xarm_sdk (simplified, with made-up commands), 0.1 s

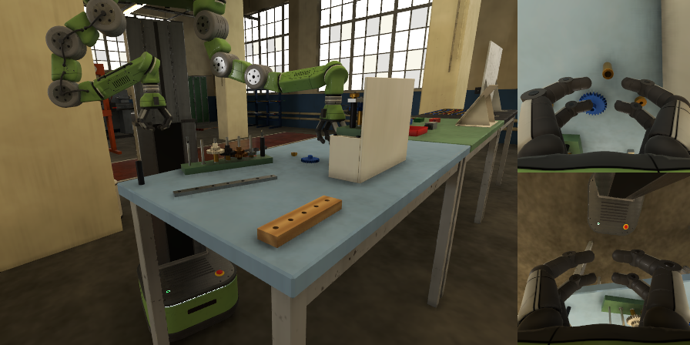R 111 -83 982, 0 0 -100, -12 99 0, 22, tips 18 -19 131, 18 19 130, -18 19 130, -18 -19 130. L 538 465 921, -1 -1 -100, 99 -11 -1, 38, tips 18 30 133, 18 -24 131, -18 -23 131, -18 24 131. Base. Camera 1320 -308 1118, -83 48 -27, 51 86 -3
right.set_servo_cartesian([111.1, -83.3, 982.2, 179.9, -0.1, -172.9])
right.set_gripper_position(149)
right.move_thumb(18.0, -19.1, 131.1)
right.move_index(18.4, 19.0, 130.5)
right.move_middle(-18.4, 18.8, 130.3)
right.move_ring(-18.4, -18.8, 130.2)
left.set_servo_cartesian([537.7, 465.2, 921.5, -179.4, 0.6, 83.9])
left.set_gripper_position(257)
left.move_thumb(18.4, 30.4, 132.6)
left.move_index(18.4, -23.7, 130.8)
left.move_middle(-18.4, -23.2, 130.7)
left.move_ring(-18.4, 24.0, 130.6)
base.move(0.0, 0.0, 0.0)

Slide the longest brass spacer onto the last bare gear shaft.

right.set_servo_cartesian([110.9, -83.5, 982.1, 179.8, 0.0, -172.9])
right.move_thumb(18.0, -19.1, 131.2)
right.move_index(18.4, 19.1, 131.1)
right.move_middle(-18.4, 18.9, 130.2)
right.move_ring(-18.4, -18.9, 130.1)
left.set_servo_cartesian([543.6, 467.5, 909.0, -180.1, 0.2, 83.9])
left.set_gripper_position(210)
left.move_thumb(18.4, 23.7, 130.6)
left.move_index(18.4, -22.8, 130.9)
left.move_middle(-18.4, -21.5, 130.6)
left.move_ring(-18.4, 22.6, 130.6)
base.move(0.1, 0.1, 0.0)
